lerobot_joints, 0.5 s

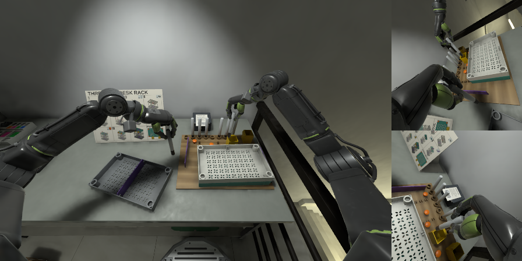R joints 67 35 -43 85 65 -83 -1, 590 -175 226, 0 -1 -100, 80 60 -1, 8, tips 15 36 124, 24 57 124, 6 60 125, -10 43 56, -22 42 51. L joints 70 50 -60 110 88 -64 -6, 474 108 225, 6 -13 -99, -47 87 -14, 9, tips 15 -35 124, 24 -58 125, 5 -59 125, -10 -43 56, -22 -42 51. Torso joints 380. Base. Head 0 43. Camera 107 -1 594, 73 0 -68, 0 -100 0
{"right_j1.pos": 67.1, "right_j2.pos": 34.6, "right_j3.pos": -43.5, "right_j4.pos": 85.5, "right_j5.pos": 65.5, "right_j6.pos": -82.6, "right_j7.pos": -0.7, "right_grip.pos": 8, "right_thumb_x.pos": 15.1, "right_thumb_y.pos": 36.1, "right_thumb_z.pos": 123.6, "right_index_x.pos": 23.6, "right_index_y.pos": 57.5, "right_index_z.pos": 124.4, "right_middle_x.pos": 6.0, "right_middle_y.pos": 60.2, "right_middle_z.pos": 124.7, "right_ring_x.pos": -9.9, "right_ring_y.pos": 42.8, "right_ring_z.pos": 56.0, "right_little_x.pos": -21.7, "right_little_y.pos": 41.7, "right_little_z.pos": 51.1, "left_j1.pos": 70.4, "left_j2.pos": 49.6, "left_j3.pos": -59.6, "left_j4.pos": 109.7, "left_j5.pos": 88.0, "left_j6.pos": -63.6, "left_j7.pos": -6.3, "left_grip.pos": 9, "left_thumb_x.pos": 15.4, "left_thumb_y.pos": -34.6, "left_thumb_z.pos": 123.7, "left_index_x.pos": 23.6, "left_index_y.pos": -57.6, "left_index_z.pos": 125.0, "left_middle_x.pos": 5.4, "left_middle_y.pos": -58.7, "left_middle_z.pos": 124.9, "left_ring_x.pos": -10.1, "left_ring_y.pos": -43.3, "left_ring_z.pos": 55.7, "left_little_x.pos": -21.9, "left_little_y.pos": -41.8, "left_little_z.pos": 50.8, "t1.pos": 380.4, "forward.pos": 0.0, "left.pos": 0.0, "turn_left.pos": 0.0, "pan.pos": 0.0, "tilt.pos": 42.9}

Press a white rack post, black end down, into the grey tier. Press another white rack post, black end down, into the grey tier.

{"right_j1.pos": 67.3, "right_j2.pos": 34.4, "right_j3.pos": -43.6, "right_j4.pos": 85.7, "right_j5.pos": 65.3, "right_j6.pos": -82.8, "right_j7.pos": -0.3, "right_grip.pos": 0, "right_thumb_x.pos": 16.0, "right_thumb_y.pos": 50.8, "right_thumb_z.pos": 118.7, "right_index_x.pos": 22.3, "right_index_y.pos": 51.5, "right_index_z.pos": 122.4, "right_middle_x.pos": 5.3, "right_middle_y.pos": 51.1, "right_middle_z.pos": 120.7, "right_ring_x.pos": -10.0, "right_ring_y.pos": 43.1, "right_ring_z.pos": 55.8, "right_little_x.pos": -21.1, "right_little_y.pos": 40.9, "right_little_z.pos": 51.4, "left_j1.pos": 70.3, "left_j2.pos": 50.0, "left_j3.pos": -59.4, "left_j4.pos": 109.9, "left_j5.pos": 88.2, "left_j6.pos": -63.4, "left_j7.pos": -6.5, "left_grip.pos": 0, "left_thumb_x.pos": 15.4, "left_thumb_y.pos": -45.6, "left_thumb_z.pos": 119.7, "left_index_x.pos": 22.6, "left_index_y.pos": -51.6, "left_index_z.pos": 123.0, "left_middle_x.pos": 5.4, "left_middle_y.pos": -53.7, "left_middle_z.pos": 122.9, "left_ring_x.pos": -10.2, "left_ring_y.pos": -43.5, "left_ring_z.pos": 55.6, "left_little_x.pos": -21.5, "left_little_y.pos": -41.8, "left_little_z.pos": 50.7, "t1.pos": 380.4, "forward.pos": -20.1, "left.pos": 53.6, "turn_left.pos": -2.0, "pan.pos": 0.1, "tilt.pos": 42.9}
